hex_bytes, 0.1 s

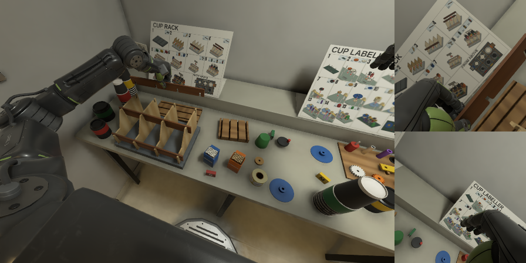R 382 169 266, 0 100 0, 34 0 94, 96, tips 15 -12 123, 21 106 124, 4 106 125, -13 107 122, -28 104 102. L -137 381 549, -5 99 16, -50 11 -86, 0, tips 17 -41 124, 21 -57 126, 4 -53 125, -12 -49 122, -27 -52 109. Base. Head 20 52. Camera 602, 0 79 61, 100 0 0

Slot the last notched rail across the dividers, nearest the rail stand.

80080080080080080000080080080080080080080080080080080080080080080080D87E80F800800800FFF800800800800800800800800800800800800800800800800800800800800
